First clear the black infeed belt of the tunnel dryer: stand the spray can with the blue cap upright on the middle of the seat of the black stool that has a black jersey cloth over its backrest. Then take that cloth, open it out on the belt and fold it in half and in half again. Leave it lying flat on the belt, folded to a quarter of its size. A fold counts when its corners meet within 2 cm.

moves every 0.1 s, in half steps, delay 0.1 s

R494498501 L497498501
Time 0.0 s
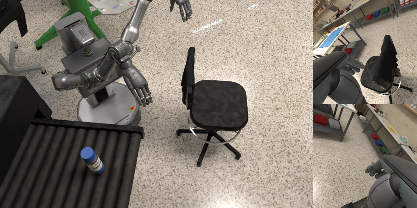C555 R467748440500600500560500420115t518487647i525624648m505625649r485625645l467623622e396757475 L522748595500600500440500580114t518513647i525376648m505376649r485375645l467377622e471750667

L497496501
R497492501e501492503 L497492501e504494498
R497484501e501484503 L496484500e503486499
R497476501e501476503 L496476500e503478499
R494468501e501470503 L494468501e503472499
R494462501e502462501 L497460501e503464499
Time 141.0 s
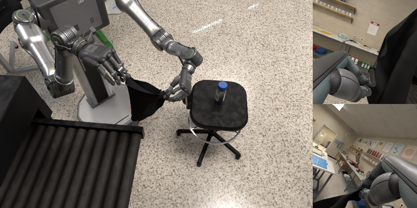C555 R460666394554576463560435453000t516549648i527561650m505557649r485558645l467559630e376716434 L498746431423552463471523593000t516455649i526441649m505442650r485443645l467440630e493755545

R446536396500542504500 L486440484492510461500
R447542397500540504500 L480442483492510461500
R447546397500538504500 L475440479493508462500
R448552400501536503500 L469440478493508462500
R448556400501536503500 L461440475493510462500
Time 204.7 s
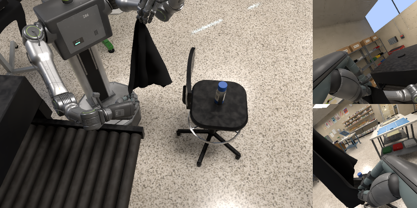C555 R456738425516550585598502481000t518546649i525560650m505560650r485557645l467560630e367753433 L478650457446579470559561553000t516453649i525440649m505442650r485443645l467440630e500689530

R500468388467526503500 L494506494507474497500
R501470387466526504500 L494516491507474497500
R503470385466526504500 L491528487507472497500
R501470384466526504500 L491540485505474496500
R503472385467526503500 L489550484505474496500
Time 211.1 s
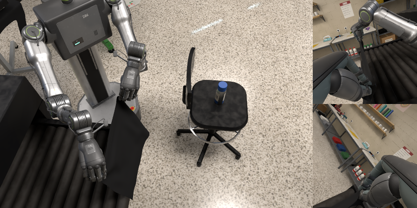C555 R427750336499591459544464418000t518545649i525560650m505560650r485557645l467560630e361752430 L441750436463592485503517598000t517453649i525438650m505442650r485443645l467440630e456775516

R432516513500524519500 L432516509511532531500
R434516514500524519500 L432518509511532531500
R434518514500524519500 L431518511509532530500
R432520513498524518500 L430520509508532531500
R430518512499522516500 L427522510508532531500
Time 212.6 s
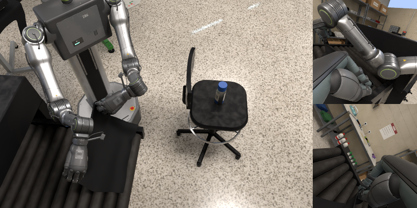C555 R395772341461585465520471407000t518545649i525560650m505560650r485557645l467560630e354771436 L408769440426560532549514586000t517453649i525438650m505442650r485443645l467440630e444781517

hold
R501500503
hold
hold
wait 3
R503482502499496497500 L506484506499494494500
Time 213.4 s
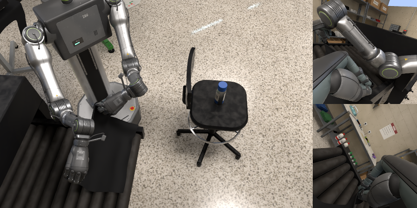C555 R395774341461585465520471407000t518545649i525560650m505560650r485557645l467560630e354773437 L408770440427561531549514586000t517453649i525438650m505442650r485443645l467440630e444781517

R509464501499492494500 L511468505498490492500
R517438499498490492500 L521446504494486487500
R524420499499486490500 L529430502494482484500
R531410496498484489500 L537418502491478480500
R535408494499482487500 L541416503490476479500
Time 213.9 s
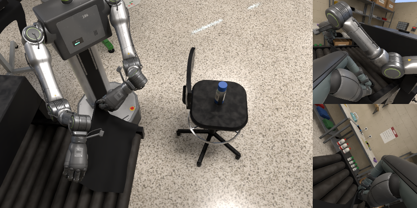C555 R399764340468587462525469408000t518545649i525560650m505560650r485557645l467560630e354769435 L412761439430568523541512590000t517453649i525438650m505442650r485443645l467440630e446780517

R540410493497482486500 L544418502491474477500
R543412492498480484500 L545420500491474477500
R545414493498480484500 L548420500489474476500
R546416491498480484500 L550422499489472476500
R551416490498480484500 L553424499489472476500
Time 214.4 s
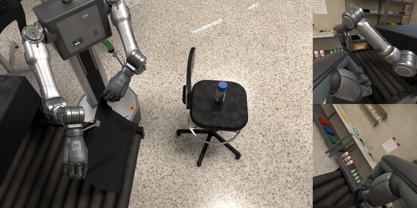C555 R407748338481589458534466412000t518545649i525560650m505560650r485557645l467560630e356757429 L421746438439579506527513596000t518453649i525438650m505442650r485443645l467440630e454772513

R556416491498480484500 L559424497490472475500
R561422490498478484500 L564428496490474475500
R564428489498480484500 L568432494490474475500
R570438488498480484500 L574444493489474476500
R574448485498480484500 L576452492489474476500
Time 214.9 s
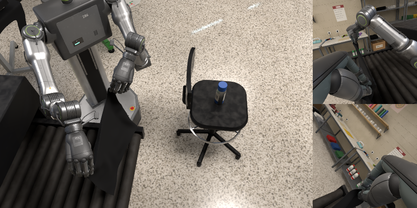C555 R422731334499590457543461418000t517546649i525560649m505560650r485557645l467560630e359743426 L436730435457589487507518598000t518453649i525438650m505442650r485443645l467440630e462760510

R581458485498482484500 L581460493491476477500
R584464485497482486500 L585466490491476480500
R582474486497484486500 L584476492491478480500
R580484487496484488500 L579486491491478480500
R573502490496486488500 L571504493493480481500
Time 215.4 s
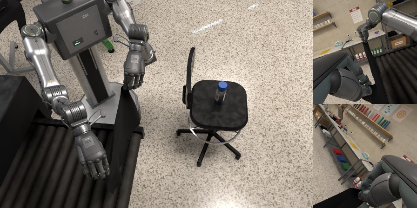C555 R438724330512590457549457424000t517546649i525560649m505560650r485557645l467560630e367729427 L453723432473593476494524597000t518453649i525438650m505442650r485443645l467440630e470753511

R564518493498488489500 L563520495494482484500
R545532496498488489500 L546534499494484487500
R527538498497490491500 L528540501494486487500
R509542501498492492500 L511544502494488487500
R501546503500492493500 L501548503495488490500
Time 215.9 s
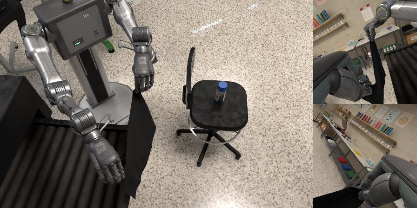C555 R452728328522588458553453429000t517546649i525560649m505560650r485557645l467560630e372724429 L466728430487594469484529594000t518453649i525438650m505443650r485443645l467440630e471757513

R497550505499492494500 L497554505497490491500
R497554505498494496500 L498556506498492492500
R498552503498496496500 L500552504499494494500
R500544504 L500542504498496496500
R500526504499498497500 L500526504
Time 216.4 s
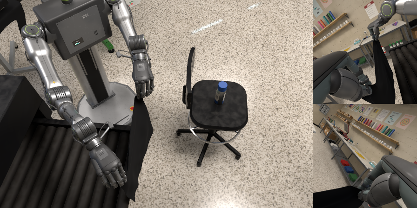C555 R452739328527587458554450432000t517546649i525559649m505560650r485557645l467560630e369733428 L466739429496594465480533592000t518453649i525438650m505443650r485443645l467440630e461770515

R498510506
hold
hold
hold
hold
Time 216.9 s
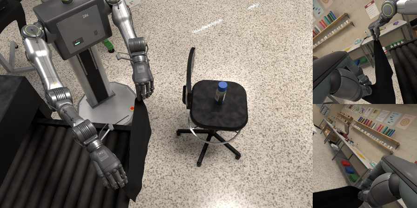C555 R452743328529586459554450433000t517546649i525559649m505560650r485557645l467560630e368736429 L466743429497594465479534592000t518453649i525438650m505443650r485443645l467440630e459773516

hold
hold
hold
hold
hold
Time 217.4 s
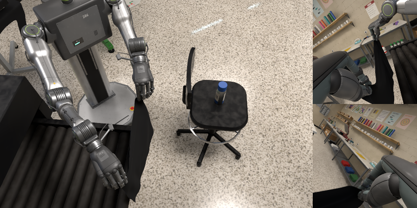C555 R452743328529586459554450433000t517546649i525559649m505560650r485557645l467560630e368736429 L466743429497594465479534592000t518453649i525438650m505443650r485443645l467440630e459773516

hold
hold
hold
hold
hold
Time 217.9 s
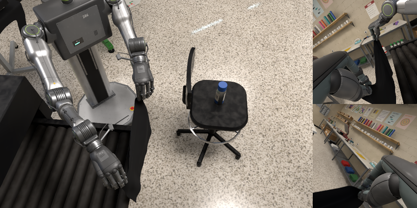C555 R452743328529586459554450433000t517546649i525559649m505560650r485557645l467560630e368736429 L466743429497594465479534592000t518453649i525438650m505443650r485443645l467440630e459773516

hold
hold
hold
hold
hold
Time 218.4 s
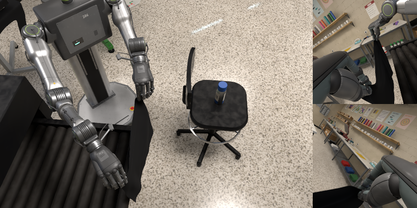C555 R452743328529586459554450433000t517546649i525559649m505560650r485557645l467560630e368736429 L466743429497594465479534592000t518453649i525438650m505443650r485443645l467440630e459773516

hold
hold
hold
R488500507500504504500 L491502506502504504500
R477504509500506507500 L480506506505510508500
R459510512501510510500 L462512507507516514500
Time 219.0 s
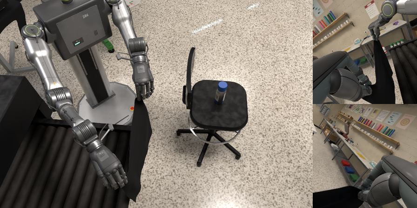C555 R452743328528587459554450432000t517546649i525559649m505560650r485557645l467560630e368736429 L466743430496594465479534592000t518453649i525438650m505443650r485443645l467440630e459773516

R444514514501514513500 L445514508508520517500
R432516513499518516500 L435516508509524523500
R429516514500520519500 L432514509511526524500
R431514515501520520500 L434514510512528526500
R434514514501520520500 L434512510512530526500
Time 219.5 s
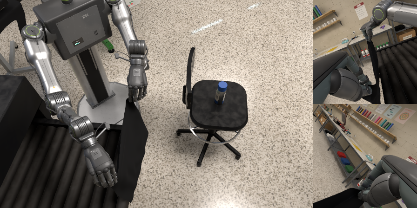C555 R441746330517589457552455428000t517546649i525560649m505560650r485557645l467560630e364746429 L455746430482594472488527596000t518453649i525438650m505443650r485443645l467440630e458773516

R432514513502522523500 L433514512512530529500
R432514513502522523500 L431514511512530529500
R432514513502522523500 L431514511511532531500
R432516513502522523500 L432516509511532531500
R432516513502524523500 L432516509511532531500
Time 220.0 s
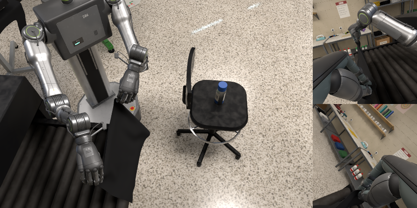C555 R425750332497590457546463419000t517546649i525560649m505560650r485557645l467560630e360751429 L440750432459590487505517598000t518453649i525438650m505442650r485443645l467440630e457773515

R432518513502524523500 L431516508511532531500
R431518515500522522500 L430516509511530531500
R429518514500520522500 L427516510511530531500
R429518514501520520500 L427516510512528529500
R429520514503520518500 L427518510510528528500
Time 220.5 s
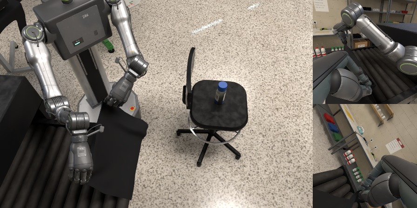C555 R408754335474588460537471412000t517546649i525560649m505561650r485557645l467560630e358757430 L422753435437577508527511596000t518453649i525438650m505442650r485443645l467440630e453774515

R436526511501518517500 L437524509509526527500
R446534510502516516500 L447532509508524524500
R464546508501512513500 L465542506508520522500
R480554506501508510500 L478550505505516518500
R492558505500506507500 L492552505503512509500
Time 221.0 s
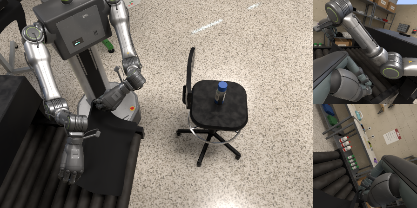C555 R394761337460585466528476407000t517546648i525560649m505561650r485557645l467560630e355762431 L408759436427563527543511590000t518453649i525438650m505442650r485443645l467440630e446776514

R501554503 L502550504
R506544502 L509540504501502498500
R509534504 L514532504499498494500
R508518503 L511518505
R503506502497498501500 L507508504
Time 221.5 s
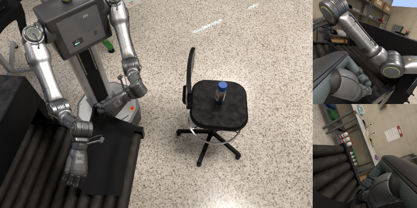C555 R394772337456584467527477406000t517546648i525560650m505561650r485557645l467560630e355768435 L408769436426560532546511588000t518453649i525438650m505442650r485443645l467440630e445778515

hold
L500500504501500498500
hold
R501496503500500500500
hold
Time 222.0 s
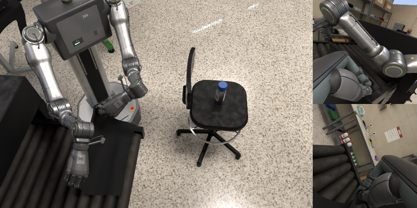C555 R395774337456583466527476407000t517546648i525560650m505561650r485557645l467560630e355769435 L409771436427561531546510588000t518453649i525438650m505442650r485443645l467440630e445779516

hold
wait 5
R505498503500496500500 L509500504503494499500
R515500503502492501500 L518500505507488500500
R528502504503488502500 L534504506513482499500
R540506504505484503500 L543508506516478498500
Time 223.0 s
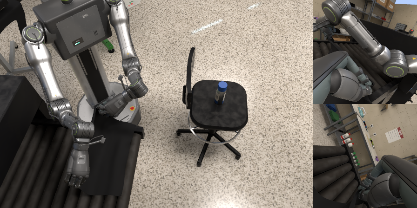C555 R396774337457584466529477407000t517546648i525560650m505561650r485557645l467560630e356768435 L410771436426561530543508590000t518453649i525438650m505442650r485443645l467440630e445780516

R547510504505482503500 L551512506518472497500
R547514504506480506500 L551516506521470497500
R544518505507478504500 L551518506521468497500
R543522504507476504500 L549522505523466498500
R541524503507476504500 L548524507524464496500
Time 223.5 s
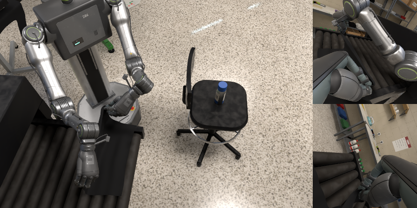C555 R406777337458584464542483411000t516546648i525560649m505561650r485557645l467560630e360766436 L420774436422558523524494597000t518453649i525438650m505442650r485443645l467440630e450783521

R542526505507476504500 L545528508524464496500
R541530507507474504500 L542528508524464496500
R539532506507474504500 L542532508525464497500
R534536506507474504500 L539534506525464497500
R533538504507476504500 L536536507524464496500
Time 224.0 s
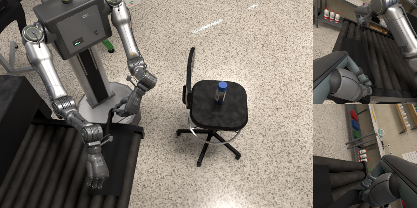C555 R415784337462584462558490419000t516547648i525560649m505561650r485557645l467560630e362765437 L429780436418557511497476597000t518453649i525438650m505443650r485443645l467440630e452788526

R529540507508476505500 L532538509524466496500
R528540508508476505500 L530538510524466496500
R526542507507476504500 L527540510524466496500
R522544507505478503500 L525542509521468497500
R519542507506480502500 L521540509521470497500
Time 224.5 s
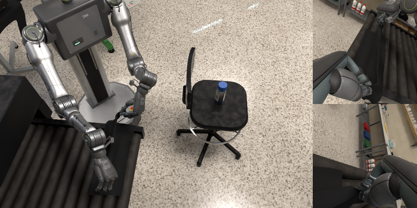C555 R422793338465585461572498431000t515547648i525559649m505561650r485557645l467560630e364764437 L437789437418557500471458586000t518453649i525438650m505443650r485443645l467440630e450793529

R515540507506480502500 L516538508520472499500
R512536508505482503500 L512534508518474497500
R507534507505484503500 L509532508517476496500
R506528509505486503500 L506528509514480497500
R503520507503490502500 L505520508511486498500
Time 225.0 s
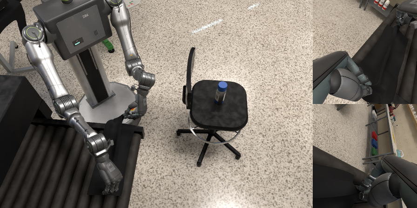C555 R425803339469586460581503442000t515547648i525559649m505561650r485557645l467560630e365764437 L440798437420559491453447571000t519453649i525438650m505443649r485443645l467440630e446796531

R501510506 L501510506506492499500
L502504504
R500500504
hold
hold
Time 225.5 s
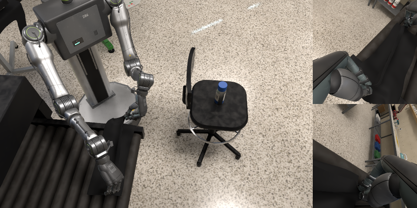C555 R426806339469586460584504446000t515547648i525559649m505561650r485557645l467560630e365764437 L441801438421560488448444565000t519453649i525438650m505444649r485443645l467440630e444797532

hold
hold
R501494506500498500500 L501496503
L502496501
hold
R500496504
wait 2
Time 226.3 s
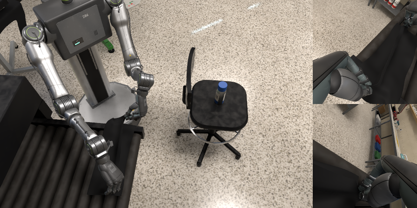C555 R426806339470586460584504446000t515547648i525559649m505561650r485557645l467560630e365764437 L441801438421560489448444565000t519453649i525438650m505444649r485443645l467440630e444797532

R504500505 L505502503
R509506504 L508506503
R516510501 L515512503
R522514500 L521516501
R521514501 L523520501
R517512504 L523520501
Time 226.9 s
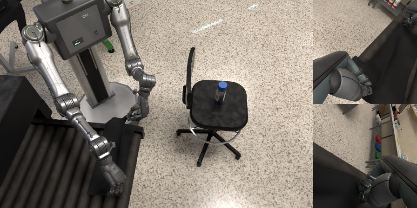C555 R429808339470586460584505446000t515547648i525559649m505561650r485557645l467560630e367762437 L444803437421560489448444565000t519453649i525438650m505444649r485443645l467440630e446797532

L518516502
L513512501
L508506503
hold
hold
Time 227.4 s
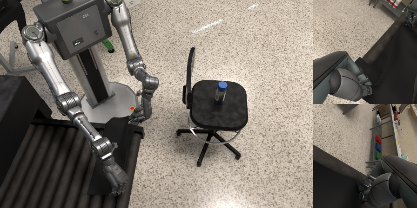C555 R431810338470586460584505446000t515547648i525559649m505561650r485557645l467560630e370759437 L447806437421560489448444565000t519453649i525439650m505444649r485443645l467440630e449797534

hold
hold
hold
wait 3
L506498502
R498496503 L512498500
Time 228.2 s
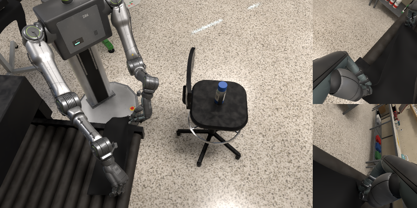C555 R431810338470586460584505446000t515547648i525559649m505561650r485557645l467560630e370759437 L448807437421560488448444565000t519453649i525439650m505444649r485443645l467440630e449797534

L517498499
L516498501
Rt504512496i500495498m500497498r500503500l500503500 L512498500t500486495i500507497m500500498r500497500l500497500
Rt503503499i500503500m500503499r500508500l499506500 L506498502t500496498i500499499m500493500r500492500l499493500
Rt503497500i500508501m500506499r500508500l500508500 Lt499503499i500495499m500489500r500492500l500491500
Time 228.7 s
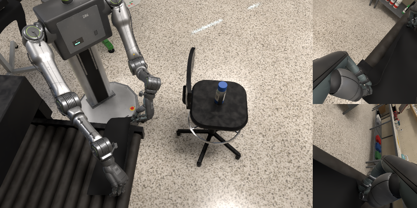C555 R431810338470586460584505446000t515547648i525559649m505561650r485558645l467560630e370759437 L450807437421560489448444565000t519453649i525439650m505443649r485442645l467440630e451796534

R497496505t503496500i500511501m500506499r500508500l499507500 Lt499502499i500490501m500490501r500492500l500493500
Ri500506499l500506500 Lt499502499i500489500r500495500l501495500
Ri500502499 Li500496499m500498500
Ri500499499 Li500502499
Rt500499500i500501500m500501500r500502500l501502500 Lt500501500i500502499m500499500r500498500l500498500
